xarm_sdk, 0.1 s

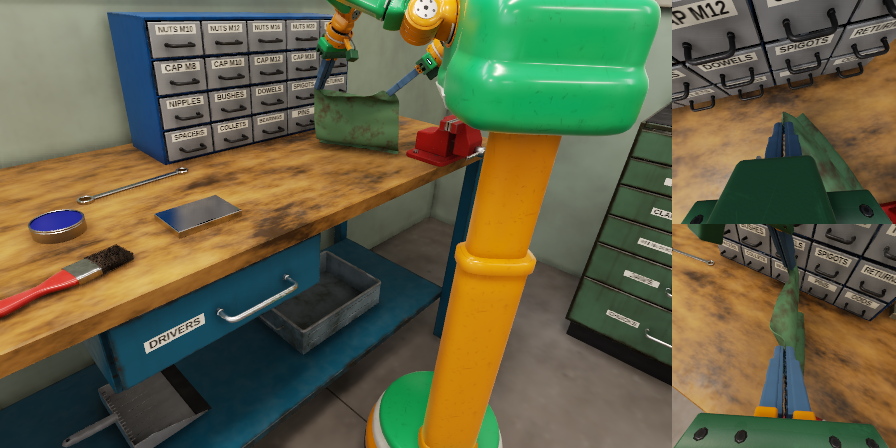R 349 186 1068, 23 69 -69, 95 -32 0, 2. L 414 384 1066, 38 30 -88, 61 -79 -1, 2. Camera -830 361 1293, 88 -3 -48, -1 -100 4
right.set_servo_cartesian([349.3, 185.5, 1068.2, -179.8, -46.7, 71.1])
right.set_gripper_position(21)
left.set_servo_cartesian([413.8, 383.6, 1066.2, -179.5, -28.8, 37.2])
left.set_gripper_position(19)

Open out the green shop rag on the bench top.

right.set_servo_cartesian([380.9, 174.6, 1102.5, -180.3, -48.0, 68.4])
right.set_gripper_position(10)
left.set_servo_cartesian([446.4, 371.9, 1100.2, -179.6, -31.4, 36.3])
